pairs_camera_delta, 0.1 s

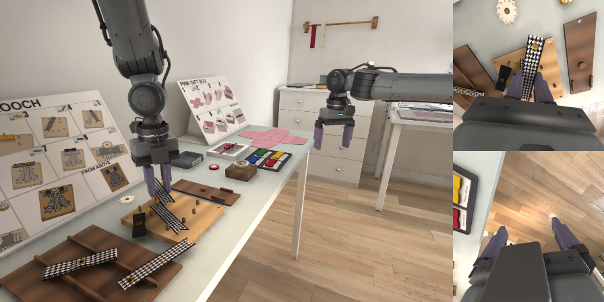R 356 -23 839, 1 94 34, 98 -7 16, 94. L -157 87 579, 1 94 34, 85 -18 49, 26. Base. Camera 344, -1 -94 -34

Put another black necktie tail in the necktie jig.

L: position x=+11 y=+2 z=+0 rotation rx=-0.1 ry=-8.0 rz=-2.9 grip=-6 | base forward=+0 left=+0 turn_left=+0.0
